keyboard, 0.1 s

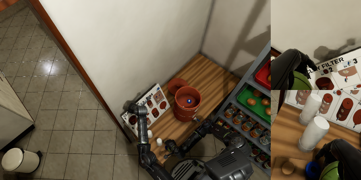R 62 1622 306, -13 99 -5, -38 0 92, 34, tips 15 13 124, 15 81 125, 6 44 74, -10 40 66, -21 39 60. L -151 1276 518, 12 99 7, 80 -5 -60, 30, tips 15 -16 124, 15 -77 125, 7 -44 74, -10 -40 66, -21 -39 59. Base. Camera 1645, -11 88 47, 99 13 0

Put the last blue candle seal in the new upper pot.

R> d1 f1 L> x1
